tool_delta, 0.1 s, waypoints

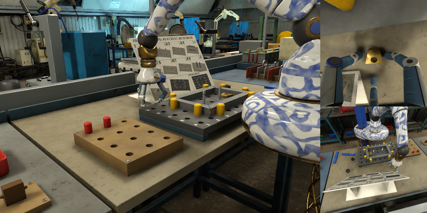R -47 283 957, -1 100 -1, -99 -1 -11, 72, tips 0 -38 146, 32 19 147, -49 29 147. Base. Camera 298, -1 29 96, 100 2 0

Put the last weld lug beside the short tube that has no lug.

R500500500500500500501t500501500i500499500m498501500 B500500500
